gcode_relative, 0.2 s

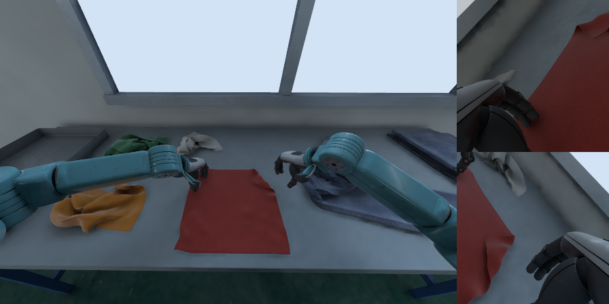R 545 -195 60, 1 1 -100, 95 32 2, 48, tips 15 15 124, 21 78 126, 4 78 125. L 563 107 16, 2 0 -100, -94 34 -2, 52, tips 14 -13 124, 21 -80 125, 4 -80 125. Base. Head 0 40. Camera 197 -1 467, 77 0 -64, 0 -100 0

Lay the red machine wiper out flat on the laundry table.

T1 G91 G1 X12.0 Y36.8 Z-3.9 A-0.4 B0.3 C2.0 S29.7
T1 M100 (thumb) -0.5 8.3 0.0
T1 M100 (index) 0.0 -8.6 0.0
T1 M100 (middle) 0.0 -8.7 0.0
T2 G91 G1 X-0.3 Y0.5 Z0.4 A0.1 B0.1 C0.0 S52.3
